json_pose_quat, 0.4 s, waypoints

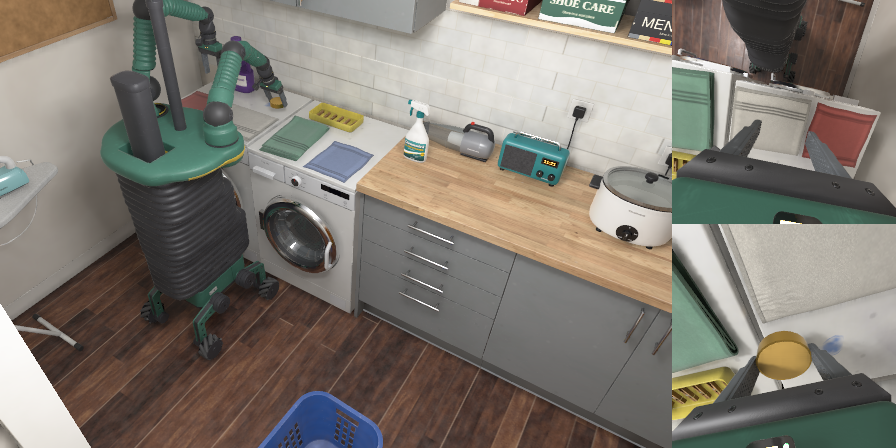R 671 6 928, 37 -1 -93, 1 100 -1, 81. L 423 169 1139, 0 0 -100, 1 100 0, 76. Base. Camera -1197 -1541 2205, 64 40 -66, 54 -84 1
{"right": {"position": [0.671, 0.006, 0.928], "rotation": [0.187, 0.002, 0.982, -0.005], "gripper": 0.081}, "left": {"position": [0.423, 0.169, 1.139], "rotation": [0.002, 0.004, 1.000, -0.002], "gripper": 0.076}, "base": [0.000, 0.000, 0.000]}

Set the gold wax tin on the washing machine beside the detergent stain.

{"right": {"position": [0.697, 0.025, 0.877], "rotation": [0.191, 0.000, 0.982, -0.001], "gripper": 0.071}, "left": {"position": [0.422, 0.169, 1.138], "rotation": [0.001, 0.004, 1.000, -0.002]}}
